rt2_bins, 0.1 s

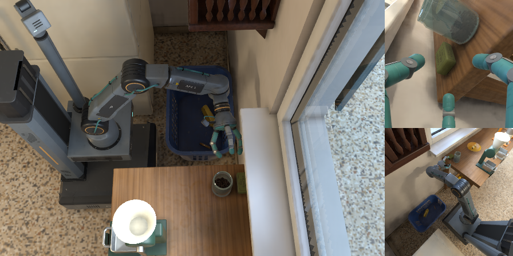R 616 -238 907, 13 -96 -24, -4 24 -97, 69, tips 0 -43 147, 37 21 146, -37 21 147. Camera 480 -730 2212, 0 41 -91, 100 -3 -1

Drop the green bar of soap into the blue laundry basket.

0 133 122 128 128 128 128 130 128 128 128 128 128 128 128 128 128
